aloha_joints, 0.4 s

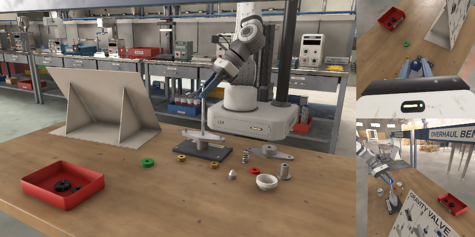R joints -23 1 136 -61 48 118, 458 14 209, 45 -51 -73, -76 -66 0, 29. Torso joints 505. Base. Camera 1275 421 420, -81 -50 -31, -52 85 -1
[-0.407, 0.013, 2.369, -1.073, 0.833, 2.053, 0.27, 0.505, 0.000, 0.000, 0.000]

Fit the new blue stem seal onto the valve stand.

[-0.407, 0.034, 2.382, -1.101, 0.816, 2.094, 0.24, 0.505, 0.000, 0.000, 0.000]
